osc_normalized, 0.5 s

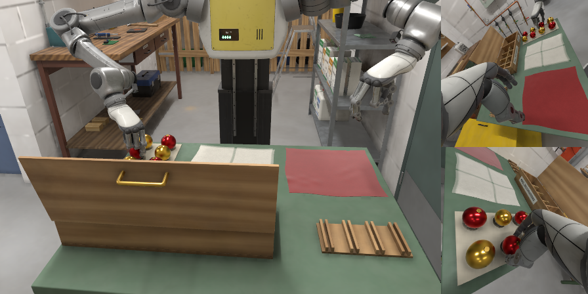R 438 -310 36, 0 0 -100, 70 72 0, 29, tips 13 18 134, 17 78 135, 7 47 76, -11 44 68. L 503 346 202, 0 0 -100, -46 89 0, 68, tips 12 -9 134, 26 -93 136, 7 -93 135, -11 -44 71. Base. Camera 1345 72 539, -88 -12 -47, -11 99 -3

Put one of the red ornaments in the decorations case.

[0.019, 0.026, 0.447, 0.000, 0.000, 0.000, 0.73, -0.006, -0.002, 0.006, 0.000, 0.000, 0.000, 0.000, 0.000, -0.027, 0.000, 0.008, -0.028, 0.000, 0.000, 0.000, 0.000, 0.000, 0.000, -0.32, 0.000, 0.000, 0.000, 0.000, 0.000, 0.000, 0.000, 0.000, 0.000, 0.000, 0.000, 0.000, 0.000, 0.000, 0.000]
